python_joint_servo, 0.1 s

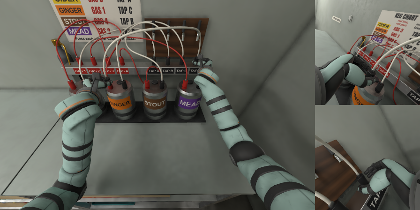R joints 62 20 -8 76 -6 -60 143, 791 -211 275, 91 39 -14, 39 -92 1, 34, tips 13 16 105, 18 63 105, 3 63 105. L joints 44 14 -6 132 19 -112 137, 576 192 291, 85 -41 -32, -44 -90 -2, 17, tips 13 -25 104, 18 -55 105, 4 -55 105. Torso joints 176. Base. Head 0 32. Camera 196 0 535, 71 0 -70, 0 -100 0
right.servo_j([1.086, 0.349, -0.147, 1.328, -0.102, -1.040, 2.498])
right.gripper.move(0.034)
right.move_thumb(0.013, 0.016, 0.105)
right.move_index(0.018, 0.063, 0.105)
right.move_middle(0.003, 0.063, 0.105)
left.servo_j([0.766, 0.248, -0.110, 2.297, 0.338, -1.958, 2.389])
left.gripper.move(0.017)
left.move_thumb(0.013, -0.025, 0.104)
left.move_index(0.018, -0.055, 0.105)
left.move_middle(0.004, -0.055, 0.105)
torso.move(0.176)
base.move(0.000, 0.000, 0.000)
head.move(-0.001, 0.557)

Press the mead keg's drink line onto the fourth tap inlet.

right.servo_j([1.035, 0.376, -0.125, 1.468, -0.019, -1.135, 2.465])
left.servo_j([0.787, 0.209, -0.154, 2.282, 0.291, -1.978, 2.406])
left.gripper.move(0.002)
left.move_thumb(0.014, -0.038, 0.100)
left.move_index(0.017, -0.047, 0.103)
left.move_middle(0.004, -0.050, 0.103)
head.move(-0.002, 0.558)
